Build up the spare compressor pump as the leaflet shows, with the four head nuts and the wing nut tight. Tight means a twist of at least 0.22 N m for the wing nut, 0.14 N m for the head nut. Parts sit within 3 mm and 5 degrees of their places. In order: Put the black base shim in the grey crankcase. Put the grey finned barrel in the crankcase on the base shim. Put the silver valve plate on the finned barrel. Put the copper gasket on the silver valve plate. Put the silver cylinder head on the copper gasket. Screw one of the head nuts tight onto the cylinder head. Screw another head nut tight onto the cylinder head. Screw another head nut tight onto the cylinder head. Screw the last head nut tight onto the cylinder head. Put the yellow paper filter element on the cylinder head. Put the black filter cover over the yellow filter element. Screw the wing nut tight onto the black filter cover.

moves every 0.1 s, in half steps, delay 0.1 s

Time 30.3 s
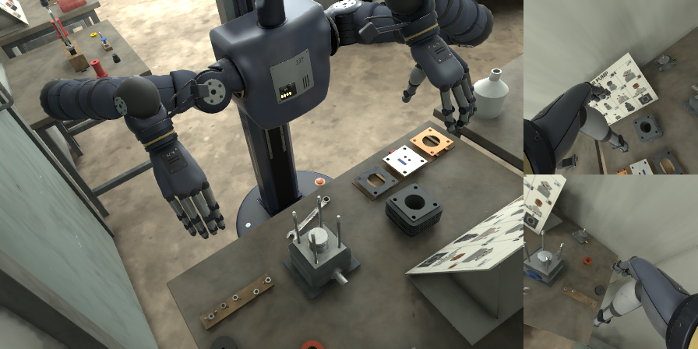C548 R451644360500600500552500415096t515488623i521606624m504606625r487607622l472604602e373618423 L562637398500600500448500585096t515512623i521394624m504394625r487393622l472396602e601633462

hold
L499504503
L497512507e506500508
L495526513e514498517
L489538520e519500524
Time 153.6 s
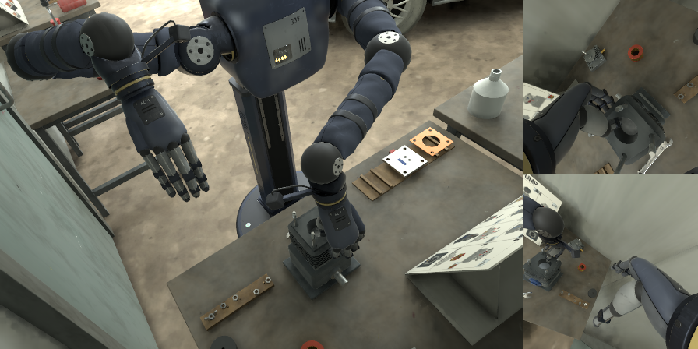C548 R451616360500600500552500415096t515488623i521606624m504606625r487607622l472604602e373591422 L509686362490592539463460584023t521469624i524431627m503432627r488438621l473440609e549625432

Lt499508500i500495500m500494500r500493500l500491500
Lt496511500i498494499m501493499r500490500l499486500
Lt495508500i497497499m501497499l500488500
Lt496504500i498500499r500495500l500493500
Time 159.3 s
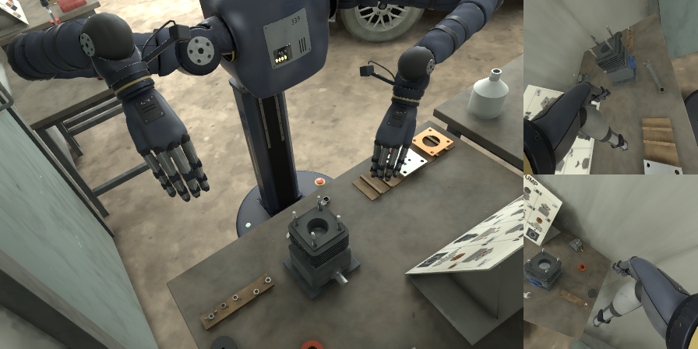C548 R451616360500600500552500415096t515488623i521606624m504606625r487607622l472604602e373591422 L549683415502600504554495584096t515510624i521397625m504397625r488396621l473399604e617629487

L539534556497528502500e515504575
L539536556497528502500
L538540554497524502500
L535546551497522502500
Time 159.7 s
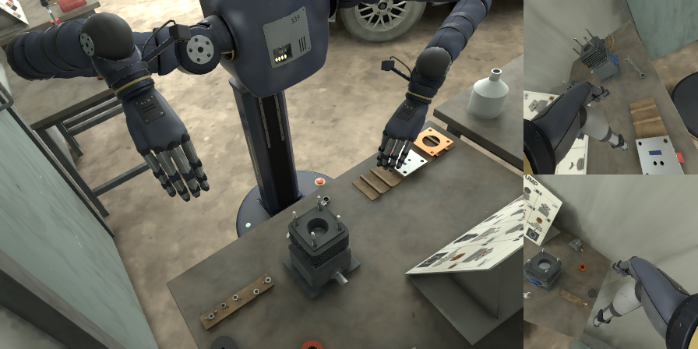C548 R451616360500600500552500415096t515488623i521606624m504606625r487607622l472604602e373591422 L557690427500600501570499571096t515510624i521397625m504397625r488396621l472397603e620630504

L534550545498520501500
L528556541500516500500
L527558539500514500500
L526556538500514500500
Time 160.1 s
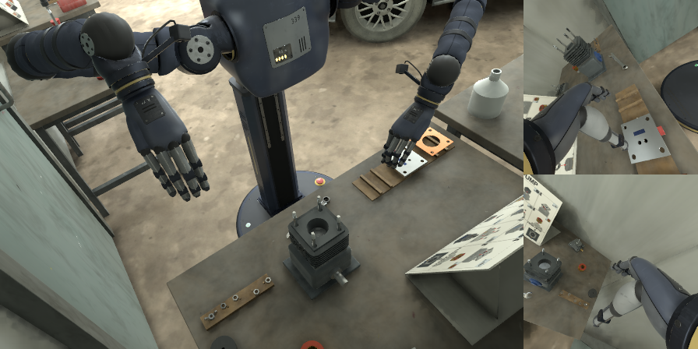C548 R451616360500600500552500415096t515488623i521606624m504606625r487607622l472604602e373591422 L564702437500600500579500561096t515510624i521397625m504397625r488396621l472397603e620633516

L526548533500512500500
L523542530500510500500
L516530523500506500500
L509520513500504500500
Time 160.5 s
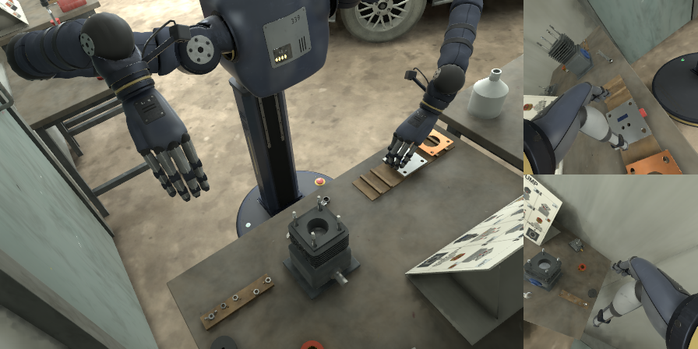C548 R451616360500600500552500415096t515488623i521606624m504606625r487607622l472604602e373591422 L569712444499600500584501554096t515510624i521397625m504397625r488396621l472397603e620635522

L505510507
hold
L500500500
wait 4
L500504500
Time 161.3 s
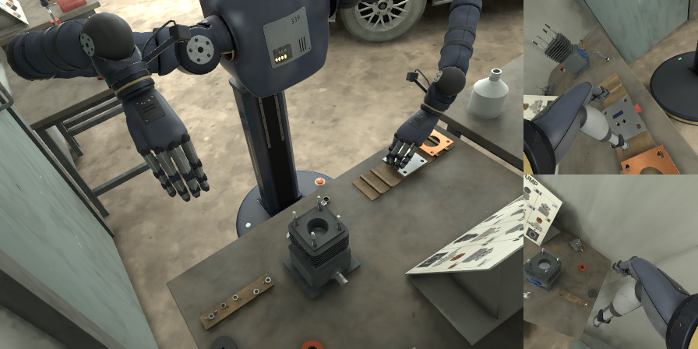C548 R451616360500600500552500415096t515488623i521606624m504606625r487607622l472604602e373591422 L570714445499600500585501553096t515510624i521397625m504397625r488396621l472397603e619636523

L500508500
L501512502
L501516502502500499500
L501522502e500502490
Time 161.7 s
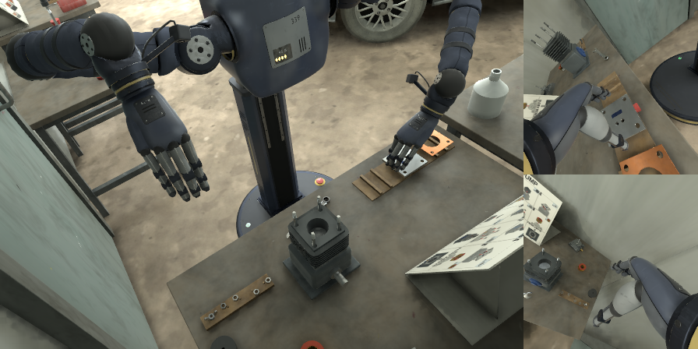C548 R451616360500600500552500415096t515488623i521606624m504606625r487607622l472604602e373591422 L570716445499600500585501553096t515510624i521397625m504397625r488396621l472397603e619637523

L501524502
L500522500499500498500
L498518501
L500514500
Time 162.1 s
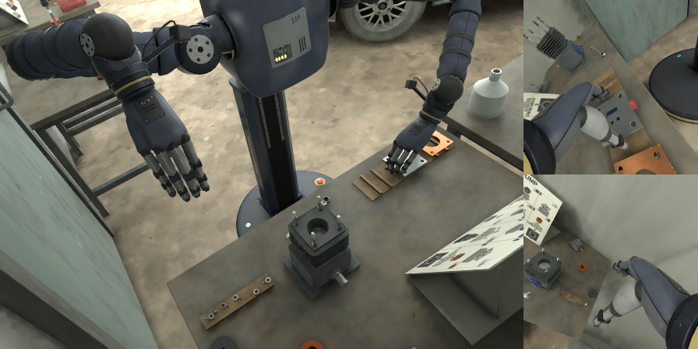C548 R451616360500600500552500415096t515488623i521606624m504606625r487607622l472604602e373591422 L570721445500600500585500553096t515510624i521397625m504397625r488396621l472397603e619638521

L500510500
hold
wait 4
Lt500493501i500505501m500505500r500506500l500504502
hold
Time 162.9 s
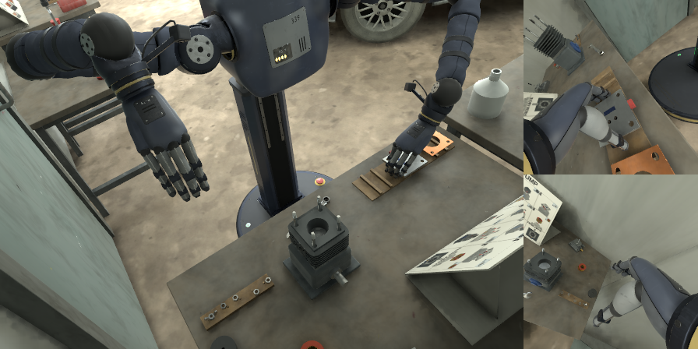C548 R451616360500600500552500415096t515488623i521606624m504606625r487607622l472604602e373591422 L570722445500600500585500553096t515510624i521397625m504397625r488396621l472397603e619639521

Li500504500m500505500r500506500
L500500500t500501500i500503499m500505500r500506500l500498499
Lm500505500r500506500
Li500504500m500505500r500501500l500494497
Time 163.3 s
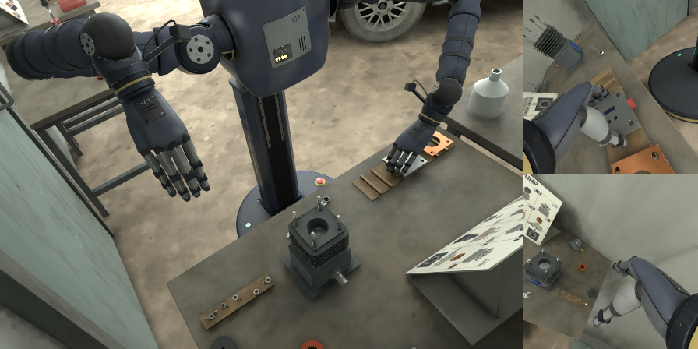C548 R451616360500600500552500415096t515488623i521606624m504606625r487607622l472604602e373591422 L570723445500600500585500553087t515505624i521403626m504403625r488403621l472400605e619639521

Lt500491502i500502501m501500500r500501500l500496498
Lt500482502i500506501m500501500r500502501l500499500
Lt500476502i500509501m500503500r500504501
Li500510501m500505500
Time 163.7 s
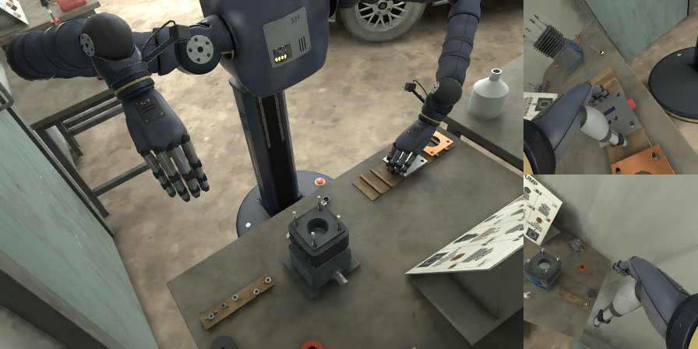C548 R451616360500600500552500415096t515488623i521606624m504606625r487607622l472604602e373591422 L570723445500600500585499553085t516504625i521405626m504404625r488405621l472396602e619639521

Lt499480501i500511501m500506500l500502501
hold
Ll500502501
Ll500502501
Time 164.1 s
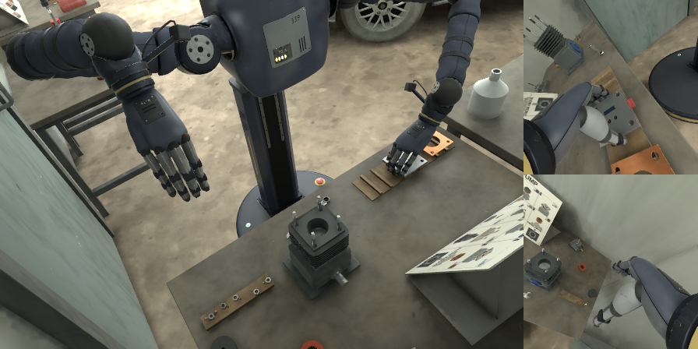C548 R451616360500600500552500415096t515488623i521606624m504606625r487607622l472604602e373591422 L570723445500600500585500553083t516503625i521405625m504404625r487405622l473401605e619639521

hold
Ll499502501
hold
L500496500
L500490500l500501501
L500486500
L502484499
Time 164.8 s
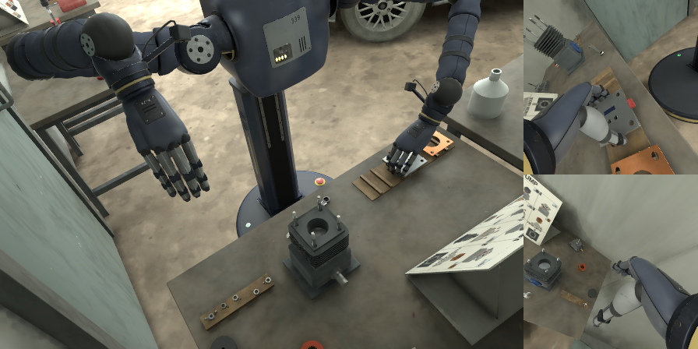C548 R451616360500600500552500415096t515488623i521606624m504606625r487607622l472604602e373591422 L570722445500600500585500553083t516503625i521405625m504404625r487405622l472405607e619639521

L502488499r501504500l500501501
L500490500
Lt498480501l501500500
Ll500501500
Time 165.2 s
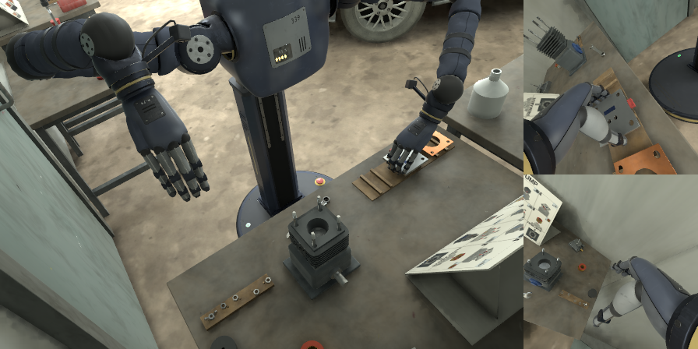C548 R451616360500600500552500415096t515488623i521606624m504606625r487607622l472604602e373591422 L570720445500600500585500553083t516503625i521405626m504404625r488404622l472407608e619638521

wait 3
L500496500
hold
Lt500481501l500499500
hold
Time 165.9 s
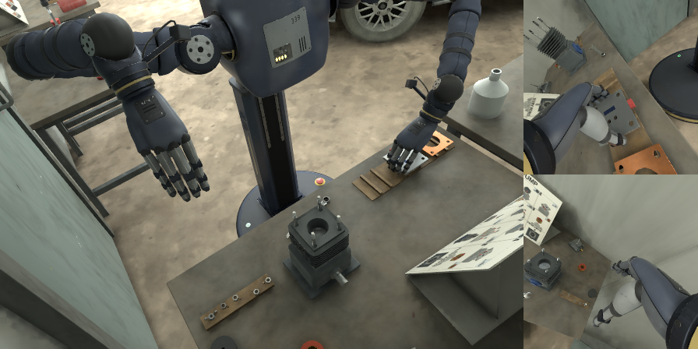C548 R451616360500600500552500415096t515488623i521606624m504606625r487607622l472604602e373591422 L570720445500600500585500553083t515503625i521405626m504404625r488404621l473408608e619638522

L500492500
L497484499
L498472497
L498460494
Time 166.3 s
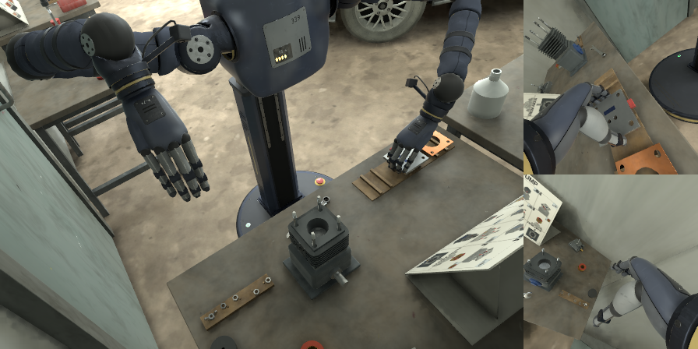C548 R451616360500600500552500415096t515488623i521606624m504606625r487607622l472604602e373591422 L570719445500600500585500553083t515503625i521405626m504404625r488404621l473407608e619637522

L496450491
L491442487
L487442482
L481444476
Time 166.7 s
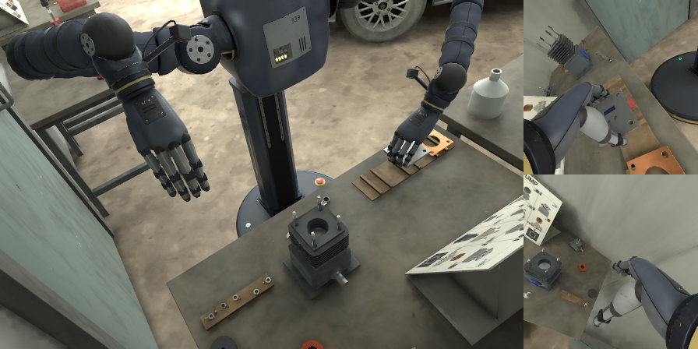C548 R451616360500600500552500415096t515488623i521606624m504606625r487607622l472604602e373591422 L569709443500600500585500553083t515503625i521405626m504404625r488404621l473407608e620634522

L474450469e506486467
L468456464
L464460459
L459462458
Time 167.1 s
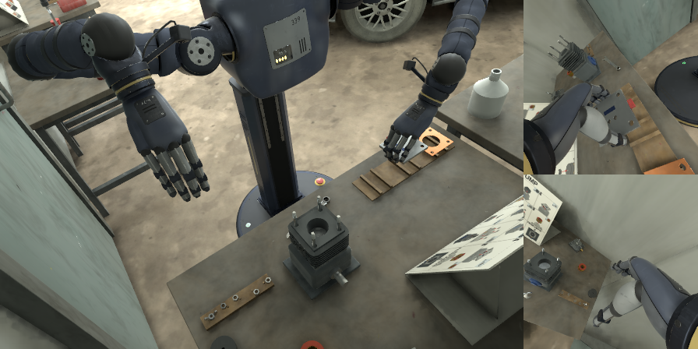C548 R451616360500600500552500415096t515488623i521606624m504606625r487607622l472604602e373591422 L564698437501600500585499553083t515503625i521405626m504404625r488404621l473407608e621632516

L457464459
L458462461
L462462459498500501500t501481501r499504500
L463464460e491488445
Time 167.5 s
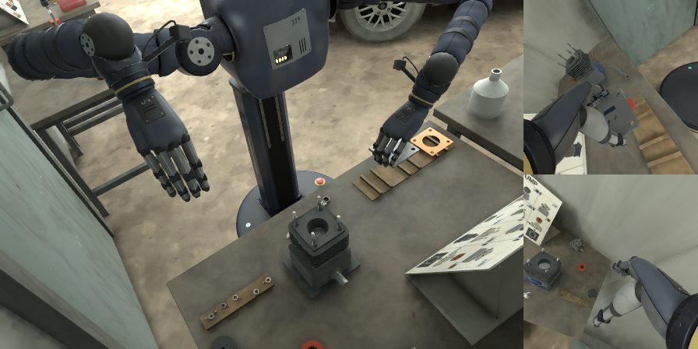C548 R451616360500600500552500415096t515488623i521606624m504606625r487607622l472604602e373591422 L555691428500600500585499553083t515503625i521405626m504404625r488404621l473407608e620631503

L464464462
L464462459
L464462459499500503500t499481501r501505501
L463460460
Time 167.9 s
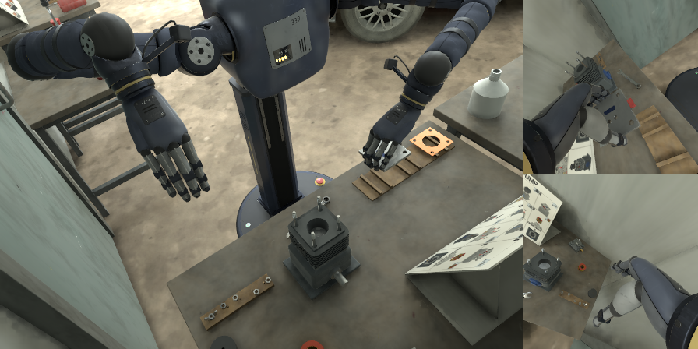C548 R451616360500600500552500415096t515488623i521606624m504606625r487607622l472604602e373591422 L547683419500600500585500553083t516503625i521405625m504404625r487405621l473407608e618629491

L463460460e482478447
L461460461r500504500
L461460461
L460460460
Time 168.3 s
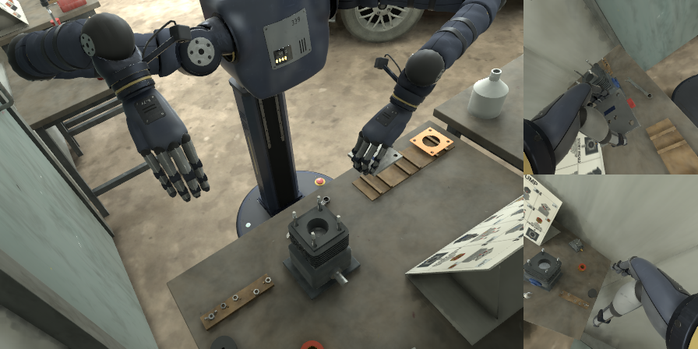C548 R451616360500600500552500415096t515488623i521606624m504606625r487607622l472604602e373591422 L539675410499600500585501553083t516503625i521405626m504404625r488405622l473407608e614625480

L460462460
L459466458t498481501m501506500
L458472456498500501500
L458480456e463486450
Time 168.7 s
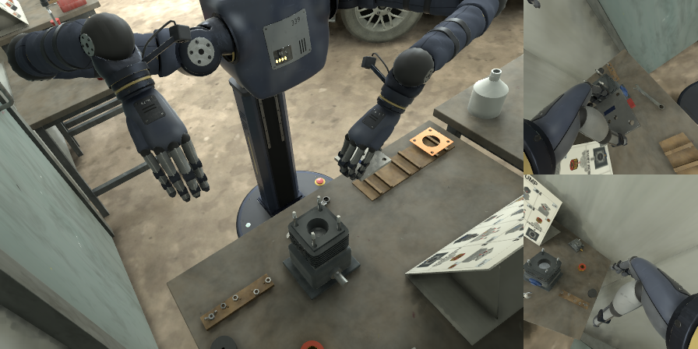C548 R451616360500600500552500415096t515488623i521606624m504606625r487607622l472604602e373591422 L530668401499600500585501553083t516503625i521405626m504404625r487405621l473407608e608622468

L458488456
L456494455
L456498455
L457496452
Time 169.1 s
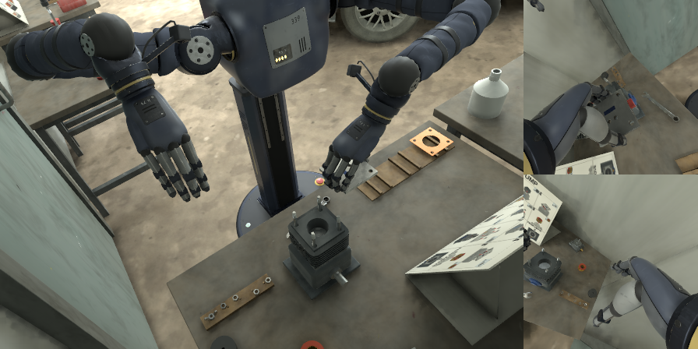C548 R451616360500600500552500415096t515488623i521606624m504606625r487607622l472604602e373591422 L521666391498600500585501553083t516503625i521405626m504404625r487405621l473407608e599621457

L454496451e452494455
L454496454
L456496455
L458498454
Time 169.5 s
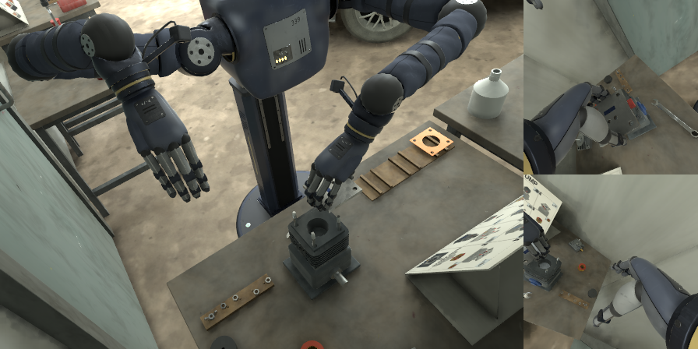C548 R451617360500600500552500415096t515488623i521606624m504606625r487607622l472604602e373591422 L511666380498600500585501553083t516503625i521405626m504404625r487405621l473407608e588620448

L462502459
L469504470
L483510483
L495514493e491504494
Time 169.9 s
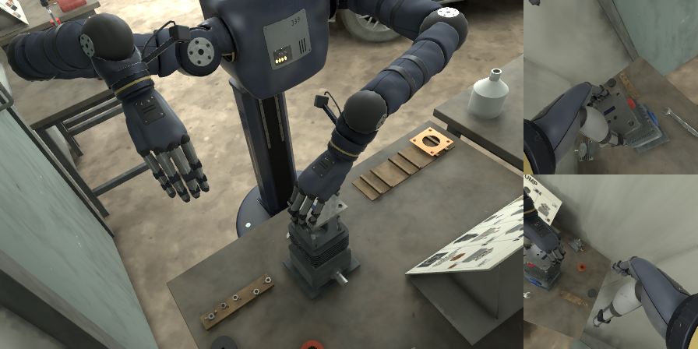C548 R451616360500600500552500415096t515488623i521606624m504606625r487607622l472604602e373591422 L503667371498600500585501553083t515503625i521405626m504404625r487405621l473407608e578622441

L503512501
hold
L501498502
hold
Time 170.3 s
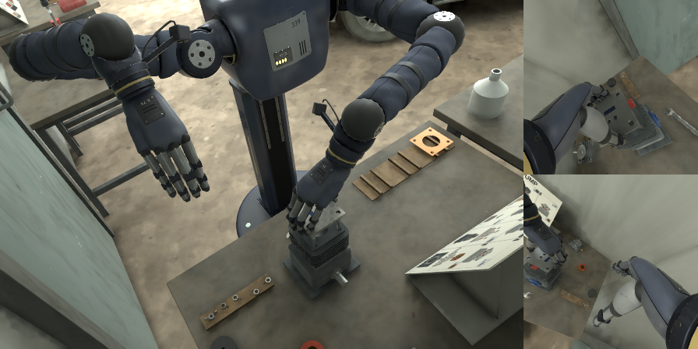C548 R451616360500600500552500415096t515488623i521606624m504606625r487607622l472604602e373591422 L502670370498600500585502553083t515503625i521405626m504404625r487405621l473407608e577623441

hold
hold
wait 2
L501496502502502499500
L502498503503502498500
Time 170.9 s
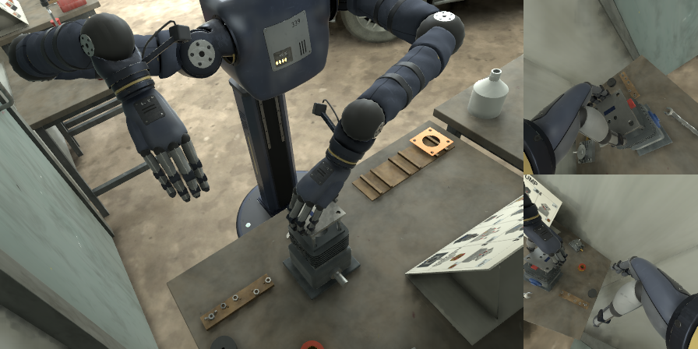C548 R451616360500600500552500415096t515488623i521606624m504606625r487607622l472604602e373592422 L502670370498600500585501553083t516503625i521405626m504404625r487405621l473407608e577623441

hold
L501498502
L501498502
L501500502
L500502500
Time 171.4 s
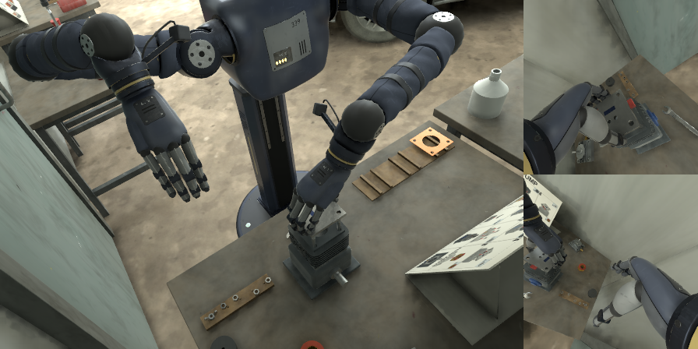C548 R451616360500600500552500415096t515488623i521606624m504606625r487607622l472604602e373592422 L502670370499600501585500552083t515503625i521405626m504404625r487405621l473407608e576623440

L500504500
L500504500
L501504502
L501504502
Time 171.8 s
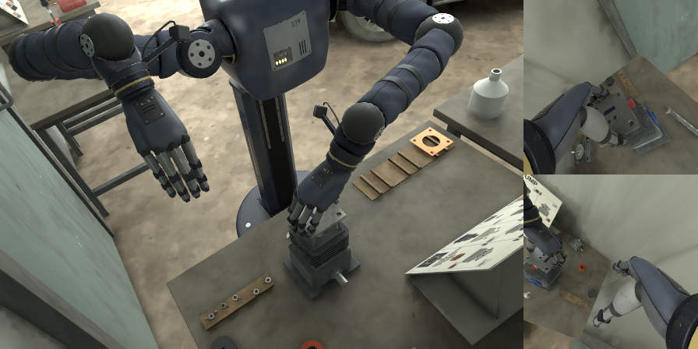C548 R451616360500600500552500415096t515488623i521606624m504606625r487607622l472604602e373592422 L502672370499600501585500552083t516503625i521405626m504404625r487405621l473407608e576624440

L500504500
L502504499
L503506501
L503506501m499506500r501504500
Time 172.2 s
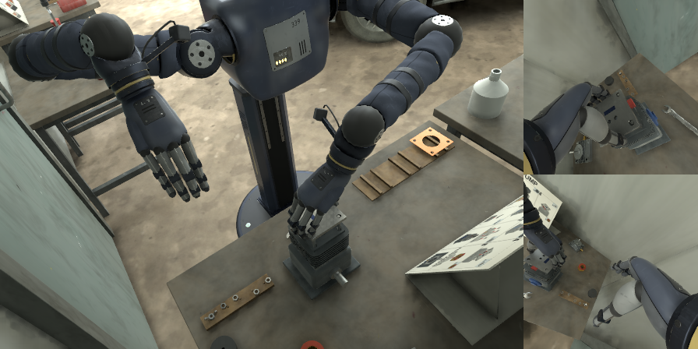C548 R451616360500600500552500415096t515488623i521606624m504606625r487607622l472604602e373592422 L502673370499600501585500552083t516503625i521405626m504404625r487405621l473407608e576625440

L501508502
L501510502
L501508502
L503506501
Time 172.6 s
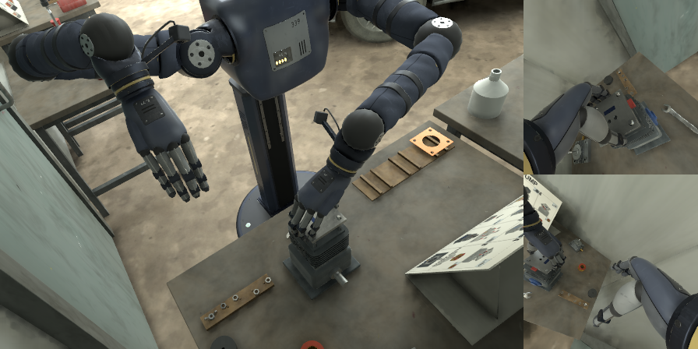C548 R451616360500600500552500415096t515488623i521606624m504606625r487607622l472604602e373592422 L503676370499600501585500552083t516503625i521405625m504404625r488405621l473407608e576626440

L503506501
L501508502
L500508500
L500508500
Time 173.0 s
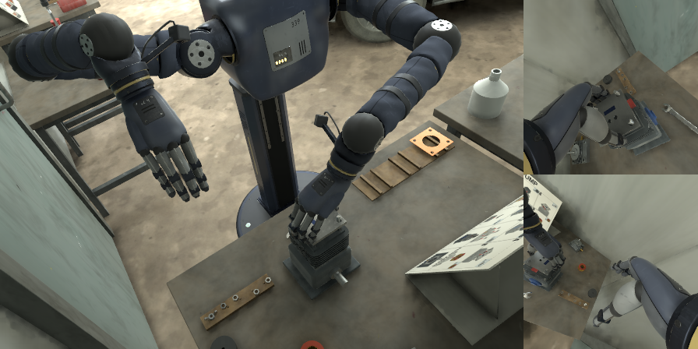C548 R451616360500600500552500415096t515488623i521606624m504606625r487607622l472604602e373592422 L503678370499600501585500552083t516503625i521405625m504404625r488404621l473407608e576628441

L500508500
L498508501
L498508501
L501508502
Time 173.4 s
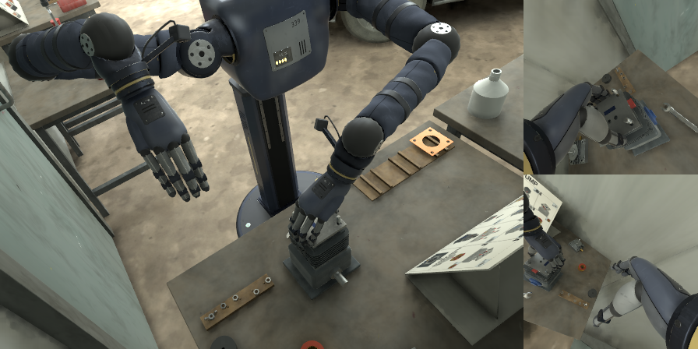C548 R451616360500600500552500415096t515488623i521606624m504606625r487607622l472604602e373592422 L502680370499600501585500552083t516503625i521405626m504404625r488405621l473407608e576629441

L501506502
L501506502
L501506502
L501504502
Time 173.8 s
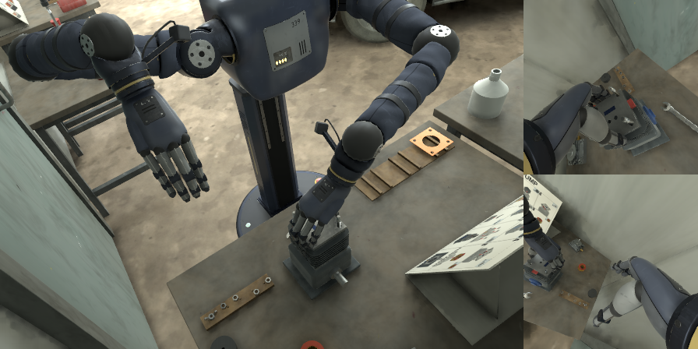C548 R451616360500600500552500415096t515488623i521606624m504606625r487607622l472604602e373592422 L503683370499600501585500552083t516503625i521405625m504404625r488405621l473407608e576630441

hold
hold
L500502500t500490501i500505501m500503500r500503500
Lt501500500i500501500m500501500r500501500
Lt500501500i500498500m500498500r500498500l500499499
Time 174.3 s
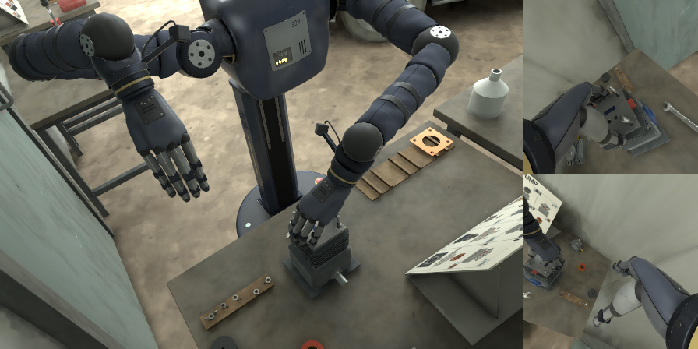C548 R451616360500600500552500415096t515488623i521606624m504606625r487607622l472604602e373592422 L502683370499600501585500552083t516503625i521405626m504404625r488405621l473407608e576631441

Lt500502500i500497500m500497500r500497500l500497499
Lt500503500i500496500m500495500r500496500l500496498
Lt500507499i500493499m500491500r500490500l499491496
Lt500507498i500492498m500491499r500490499l499490495
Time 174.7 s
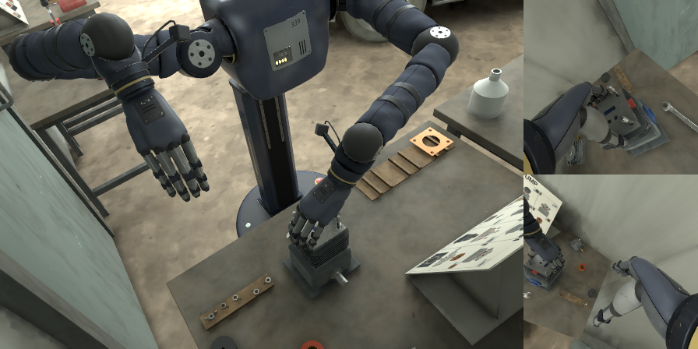C548 R451616360500600500552500415096t515488623i521606624m504606625r487607622l472604602e373592422 L503683370499600501585500552090t516506624i521401625m504401625r488401621l473404607e576631441

Lr500493499
hold
Lt499501500
hold
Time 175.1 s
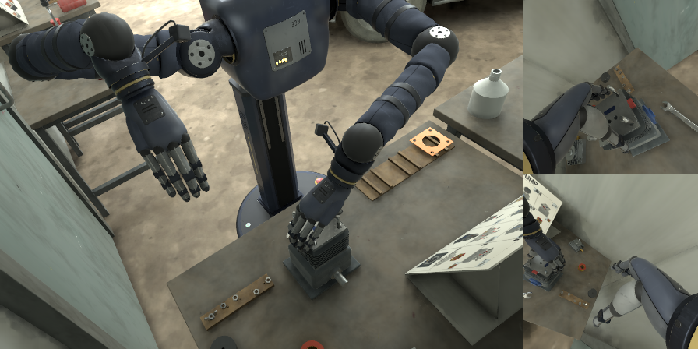C548 R451616360500600500552500415096t515488623i521606624m504606625r487607622l472604602e373592422 L503684370499600501585500552096t516513622i521393624m503392624r488392620l472395602e576631441

hold
hold
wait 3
L501494502
L500484500
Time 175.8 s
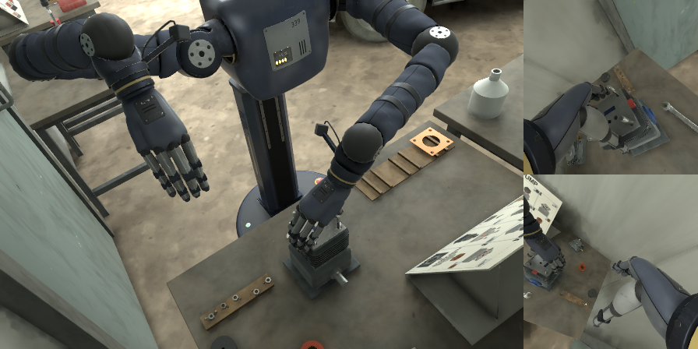C548 R451616360500600500552500415096t515488623i521606624m504606625r487607622l472604602e373592422 L502683370499600501585500552096t515514622i521393623m503392624r488391620l472395602e576631441

L502468499e503476501
L503454501
L505444504
L507444507500498500500
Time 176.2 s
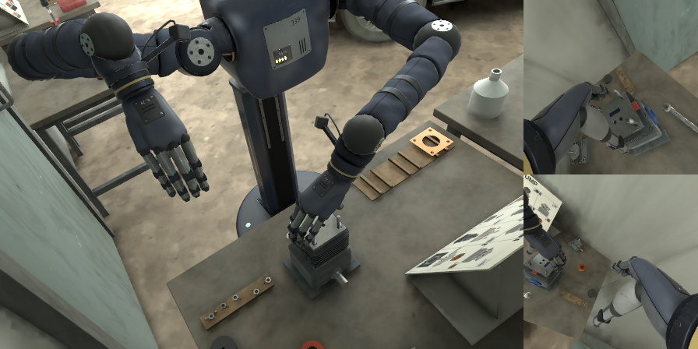C548 R451616360500600500552500415096t515488623i521606624m504606625r487607622l472604602e373591422 L503677370499600501585500552096t515514622i521393623m503392624r488391620l472395602e576627441

L520456515500492500500
L532474529500486500500
L542488539500480500500
L546496546502476499500e559474539
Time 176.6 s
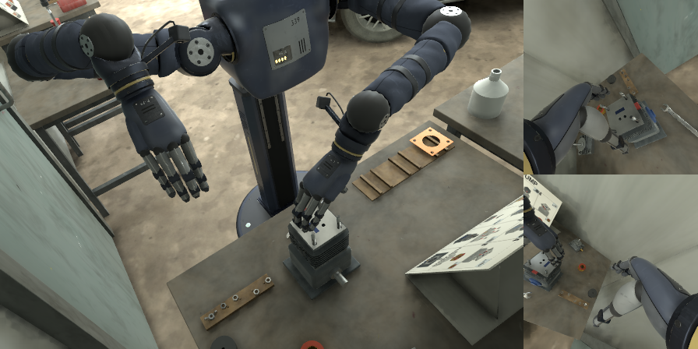C548 R451616360500600500552500415096t515488623i521606624m504606625r487607622l472604602e373591422 L507668374499600501582500557096t515514622i521393623m503392624r488391620l472395602e582621444

L547498547502476499500
L545496544499476498500
L540500540499480498500
L536496534500484500500
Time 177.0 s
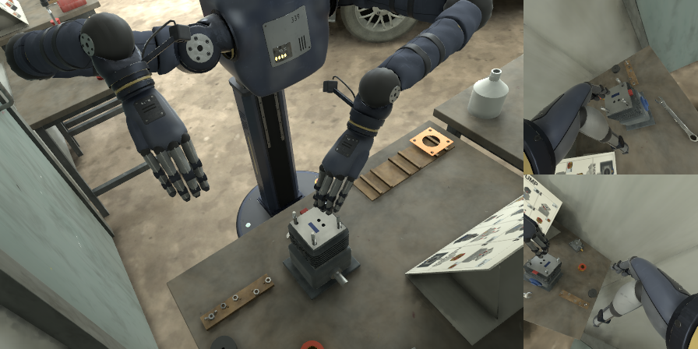C548 R451616360500600500552500415096t515488623i521606624m504606625r487607622l472604602e373591422 L517667384500600500570500571096t515514622i521393623m503392624r488391620l472395602e594617453

L527498525502488499500e522486524
L519498516502490499500
hold
L501498502
